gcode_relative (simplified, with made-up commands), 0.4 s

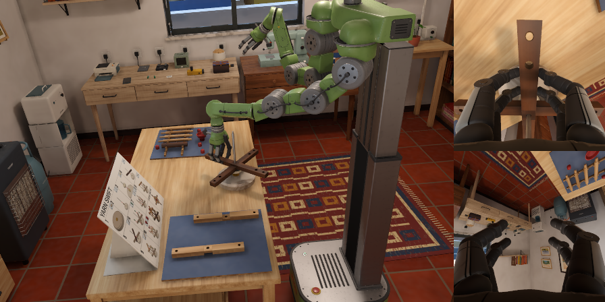R 364 -654 466, 54 -47 -69, 66 75 0, 70, tips 18 -43 147, 18 43 146, -18 43 146, -18 -43 147. L 556 -133 94, -2 1 -100, -65 -76 1, 23, tips 19 19 146, 18 -21 146, -18 -20 146, -18 19 146. Base. Camera 538 1445 1032, -1 -87 -50, -100 5 -7

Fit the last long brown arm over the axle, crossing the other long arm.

T1 G91 G1 X0.0 Y0.0 Z0.0 A0.0 B0.0 C0.0 S69.8
T2 G91 G1 X0.3 Y-2.1 Z-2.5 A0.0 B-0.1 C-0.9 S8.6
